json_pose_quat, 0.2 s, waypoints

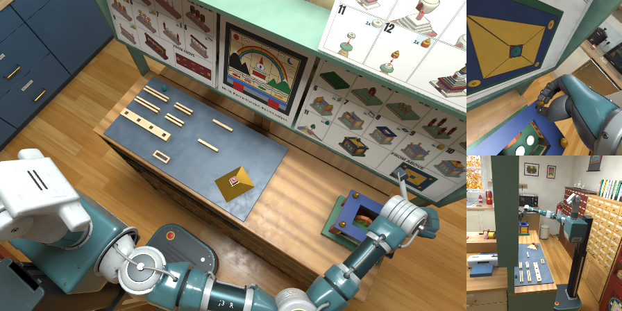R 570 -647 170, 10 5 -99, 52 -85 1, 9, tips 16 35 125, 24 59 126, 6 60 125, -10 43 56, -22 42 51. Base. Camera 183 -367 1027, 30 26 -92, 57 -82 -5
{"arm": {"position": [0.570, -0.647, 0.170], "rotation": [0.011, -0.961, -0.271, -0.055], "gripper": 0.009, "thumb": [0.016, 0.035, 0.125], "index": [0.024, 0.059, 0.126], "middle": [0.006, 0.060, 0.125], "ring": [-0.010, 0.043, 0.056], "little": [-0.022, 0.042, 0.051]}, "base": [0.000, 0.000, 0.000]}

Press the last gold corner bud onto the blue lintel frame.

{"arm": {"gripper": 0.000, "thumb": [0.016, 0.044, 0.122], "index": [0.023, 0.054, 0.124], "middle": [0.006, 0.055, 0.123], "ring": [-0.010, 0.044, 0.056]}}
